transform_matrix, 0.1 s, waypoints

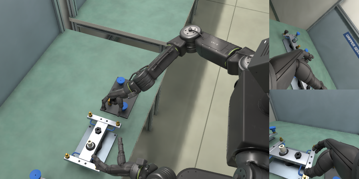R 573 -70 953, 11 55 -83, 97 -23 -2, 54, tips 13 6 105, 20 73 105, 6 73 105, -8 34 55, -18 33 50. L 501 179 1135, 63 -77 -6, -69 -60 41, 81, tips 13 10 103, 18 -89 104, 3 -89 105, -11 -90 102, -24 -88 86. Base. Camera 333 535 1942, 14 -59 -79, -97 -24 1
right matrix: 0.196 0.974 0.113 0.573 0.805 -0.226 0.548 -0.070 0.559 -0.017 -0.829 0.953; gripper: 0.054; thumb: 0.013 0.006 0.105; index: 0.020 0.073 0.105; middle: 0.006 0.073 0.105; ring: -0.008 0.034 0.055; little: -0.018 0.033 0.050
left matrix: 0.355 -0.690 0.631 0.501 0.214 -0.597 -0.773 0.179 0.910 0.409 -0.064 1.135; gripper: 0.081; thumb: 0.013 0.010 0.103; index: 0.018 -0.089 0.104; middle: 0.003 -0.089 0.105; ring: -0.011 -0.090 0.102; little: -0.024 -0.088 0.086
base: 0.000 0.000 0.000

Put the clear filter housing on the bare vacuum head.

right matrix: 0.081 0.997 0.014 0.523 0.931 -0.081 0.356 -0.197 0.356 -0.016 -0.934 0.934; thumb: 0.013 0.005 0.105; little: -0.017 0.033 0.050
left matrix: 0.354 -0.694 0.627 0.501 0.210 -0.594 -0.777 0.179 0.911 0.406 -0.064 1.135
